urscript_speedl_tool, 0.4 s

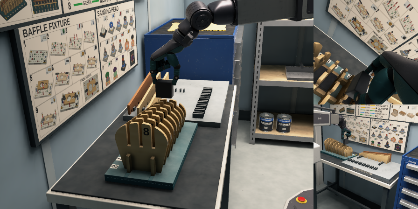R 10 315 1028, 0 100 0, -96 0 28, 26, tips 15 13 122, 15 76 123, 7 32 70, -8 28 64, -17 31 56. Base. Camera 518, -1 36 93, 100 4 0

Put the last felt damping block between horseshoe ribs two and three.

speedl(in_tool([0.038, 0.003, 0.022, 0.00, 0.00, 0.00]), a=5)
rq_move(225)
set_thumb([0.000, 0.000, 0.000])
set_index([0.000, 0.000, 0.000])
set_middle([0.000, 0.000, 0.000])
set_ring([0.000, 0.000, 0.000])
set_little([0.000, 0.000, 0.000])
set_base([0.000, 0.000, 0.000])
